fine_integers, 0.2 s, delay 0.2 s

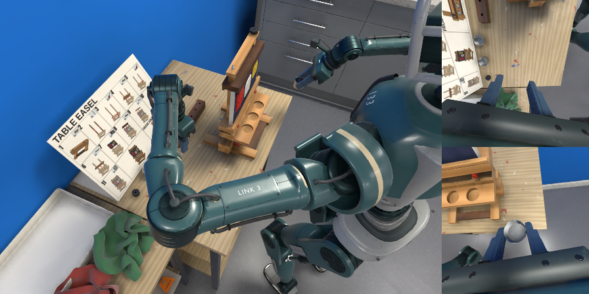R 456 -144 172, 43 38 -82, 66 -75 0, 37. L 399 401 254, 0 0 -100, -95 -30 0, 45. Base. Camera -62 572 921, 47 -33 -82, -55 -83 1
45570,-14354,17161,-26307,-9920,-8277,3664,39901,40120,25378,-25323,18566,-51,4511,0,0,0

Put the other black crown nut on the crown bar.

45565,-14350,17166,-26307,-9921,-8276,3071,41107,43450,22488,-27596,15014,-35,4309,-2,5,0
